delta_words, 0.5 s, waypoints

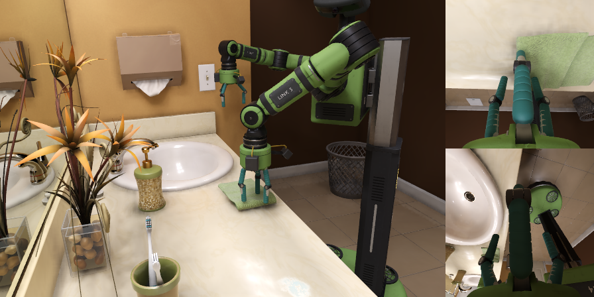R 20 288 1453, 0 100 0, 49 0 87, 102. L 75 431 870, 0 100 0, -72 0 70, 56. Camera 1272, -1 32 95, 100 4 0

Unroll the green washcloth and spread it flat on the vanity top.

R right 0 L left 11 up 26 away 64 ccw 14 open 5
